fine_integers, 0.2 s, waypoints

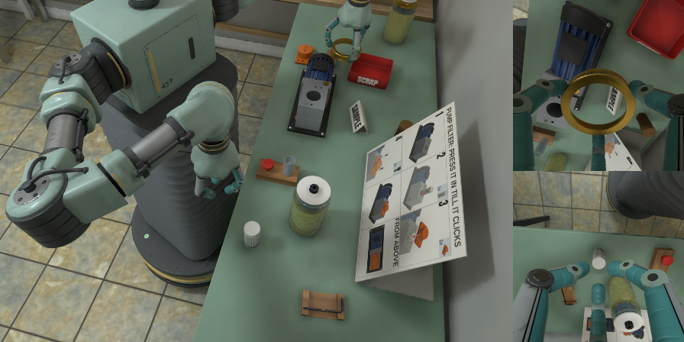R 394 -166 251, 0 0 -100, 0 100 0, 26, tips 0 -21 147, 18 10 147, -18 10 147. L 331 457 217, 0 0 -100, 22 98 0, 82, tips 0 48 146, 43 -24 146, -43 -25 146. Base. Camera 726 -457 943, -35 45 -82, 77 64 2
39358,-16625,25071,12,31414,-43,2566,0,-2096,14694,1793,1039,14677,-1822,1005,14696,33123,45732,21668,-3463,-31194,-56,8208,0,4818,14625,4265,-2444,14627,-4317,-2480,14644,0,0,0

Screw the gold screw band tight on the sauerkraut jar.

39314,-16615,25082,4,31444,-18,2540,0,-2094,14699,1779,1041,14681,-1776,1002,14649,36279,39096,22206,-2818,-31331,36,6775,0,2300,14046,888,-723,13531,-871,-537,13545,41,33,-8
